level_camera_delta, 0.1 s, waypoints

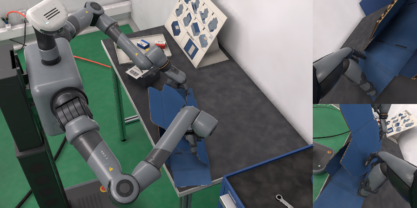R 112 1185 960, -4 99 -15, -8 14 99, 29, tips 17 15 108, 27 77 109, 6 44 75, -13 40 67. L 75 1256 1347, 2 100 -1, -97 2 25, 69, tips 17 13 122, 29 -101 125, 6 -44 75, -13 -40 67. Base. Camera 1271, -1 70 71, 100 2 0

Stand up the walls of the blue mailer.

R501524511500500495501t500500500i500501500m500500501r500500501 L499513501500499501486t504487504i499511502m500500500r500500500 B500500500
